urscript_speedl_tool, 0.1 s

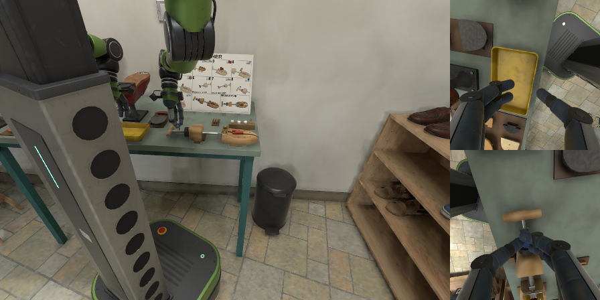R -187 399 784, 9 99 6, 9 -7 99, 0, tips 0 -11 145, 12 0 143, -12 12 147. L -393 364 751, 1 98 17, 0 17 -98, 36, tips 0 27 145, 12 -25 146, -12 -26 146. Base. Camera 1265, 1 56 83, 100 -2 0

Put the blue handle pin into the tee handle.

speedl(in_tool([-0.004, 0.002, 0.011, 0.00, 0.00, 0.00]), a=5) # right
rq_move(255) # right
set_thumb([0.000, 0.000, 0.000]) # right
set_index([0.000, 0.000, 0.000]) # right
set_middle([0.000, 0.000, 0.000]) # right
speedl(in_tool([0.000, 0.000, 0.000, 0.00, 0.00, 0.00]), a=5) # left
rq_move(183) # left
set_thumb([0.000, 0.000, 0.000]) # left
set_index([0.000, 0.000, 0.000]) # left
set_middle([0.000, 0.000, 0.000]) # left
set_base([0.000, 0.000, 0.00])
